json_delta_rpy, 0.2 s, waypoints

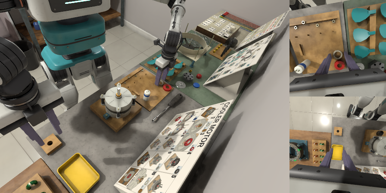R 521 -287 200, 0 0 -100, -13 99 0, 39. L 416 288 24, 0 0 -100, -19 98 0, 54. Base. Camera 815 -254 654, -43 48 -76, 62 77 13

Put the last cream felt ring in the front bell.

{"right": {"position": {"x": 0.2, "y": 0.0, "z": -0.2}}, "left": {"position": {"x": 0.0, "y": 0.0, "z": -9.0}}, "base": {"forward": -0.1, "left": 0.1, "turn_left": 0.0}}
